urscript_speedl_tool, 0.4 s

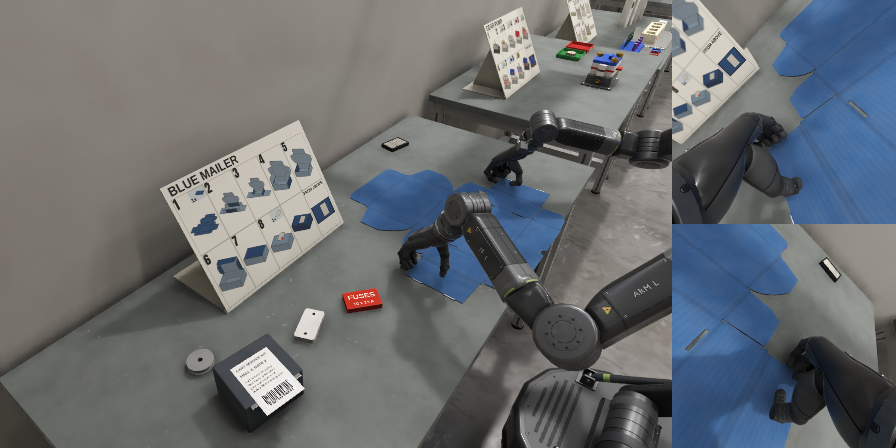R 525 768 1235, 16 98 -13, -75 20 63, 22, tips 16 21 107, 17 73 107, 6 44 74, -10 40 66, -22 39 60. L 224 747 835, 12 99 -9, 75 -15 -64, 65, tips 15 -7 124, 21 -87 125, 4 -87 125, -12 -88 122, -27 -88 110. Base. Camera 1550, 0 60 80, 100 -1 0

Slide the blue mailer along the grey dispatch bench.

speedl(in_tool([-0.003, -0.058, 0.009, 0.00, 0.00, 0.00]), a=5) # right
rq_move(197) # right
set_thumb([0.000, 0.000, 0.000]) # right
set_index([0.000, 0.000, 0.000]) # right
set_middle([0.000, 0.000, 0.000]) # right
set_ring([0.000, 0.000, 0.000]) # right
set_little([0.000, 0.000, 0.000]) # right
speedl(in_tool([0.003, 0.068, 0.016, -0.01, 0.02, -0.02]), a=5) # left
rq_move(82) # left
set_thumb([0.000, 0.000, 0.000]) # left
set_index([0.000, 0.000, 0.000]) # left
set_middle([0.000, 0.000, 0.000]) # left
set_ring([0.000, 0.000, 0.000]) # left
set_little([0.000, 0.000, 0.000]) # left
set_base([0.000, 0.000, 0.000])
